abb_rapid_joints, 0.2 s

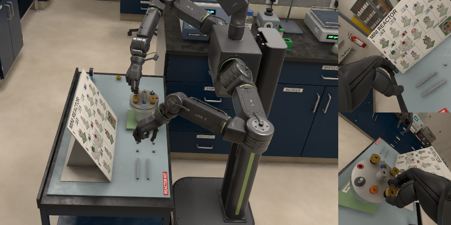R joints 114 33 -128 113 107 -25 -11, 453 -34 170, 1 -2 -100, 24 97 -2, 18, tips 14 20 104, 20 52 106, 5 51 105, -8 36 47, -18 35 43. L joints 125 101 -122 132 65 -65 37, 408 371 207, 0 0 -100, -100 0 0, 33, tips 12 -17 104, 20 -62 106, 5 -62 105, -8 -34 55, -18 -33 50. Torso joints 730. Base. Camera 452 1534 1146, -8 -82 -57, -100 4 8
T_ROB_R: MoveAbsJ [114.3,33.4,-127.8,112.9,107.5,-25.3,-11.3], vmax, fine, tool0;
T_ROB_R: g_MoveTo 18.4;
T_ROB_R: Set_thumb [13.7,20.4,104.3];
T_ROB_R: Set_index [20.3,51.9,105.5];
T_ROB_R: Set_middle [5.2,50.8,105.0];
T_ROB_R: Set_ring [-8.1,35.6,47.4];
T_ROB_R: Set_little [-18.2,35.1,42.7];
T_ROB_L: MoveAbsJ [124.7,101.1,-122.5,132.3,65.2,-64.8,36.7], vmax, fine, tool0;
T_ROB_L: g_MoveTo 32.6;
T_ROB_L: Set_thumb [12.3,-16.7,104.2];
T_ROB_L: Set_index [20.2,-61.7,105.7];
T_ROB_L: Set_middle [4.9,-62.0,105.4];
T_ROB_L: Set_ring [-8.5,-33.6,55.3];
T_ROB_L: Set_little [-18.1,-32.6,49.8];
Set_torso [730.4];
Set_base [0.0,0.0,0.0];

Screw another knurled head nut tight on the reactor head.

T_ROB_R: MoveAbsJ [120.1,31.1,-134.1,119.9,72.0,-22.0,41.9], vmax, fine, tool0;
T_ROB_R: g_MoveTo 3.3;
T_ROB_R: Set_thumb [15.4,38.2,99.3];
T_ROB_R: Set_index [18.2,40.9,101.8];
T_ROB_R: Set_middle [4.7,41.4,100.9];
T_ROB_R: Set_ring [-8.2,35.0,47.9];
T_ROB_R: Set_little [-17.7,34.3,43.3];
T_ROB_L: MoveAbsJ [124.7,101.0,-122.5,132.4,65.1,-64.8,36.8], vmax, fine, tool0;
T_ROB_L: g_MoveTo 32.3;
T_ROB_L: Set_thumb [12.4,-16.3,104.2];
T_ROB_L: Set_index [20.1,-61.8,105.7];
T_ROB_L: Set_middle [4.9,-62.1,105.3];
T_ROB_L: Set_little [-18.0,-32.5,49.8];
Set_base [0.0,-0.1,0.0];
